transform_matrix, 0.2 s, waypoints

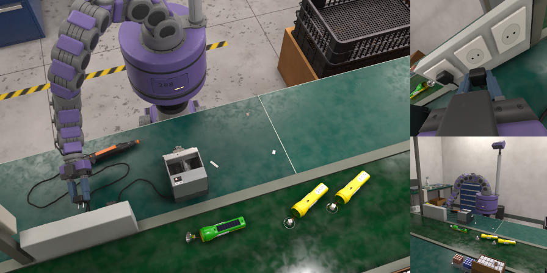R 574 -371 107, 93 5 -36, -6 -95 -30, 35. Base. Camera 1201 -37 1385, -52 9 -85, 18 98 -1
matrix: 0.354 -0.065 0.933 0.574 -0.306 -0.951 0.050 -0.371 0.884 -0.303 -0.356 0.107; gripper: 0.035
base: 0.000 0.000 0.000

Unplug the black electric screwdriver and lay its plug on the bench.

matrix: 0.397 -0.159 0.904 0.567 -0.444 -0.895 0.037 -0.367 0.803 -0.416 -0.426 0.106; gripper: 0.000
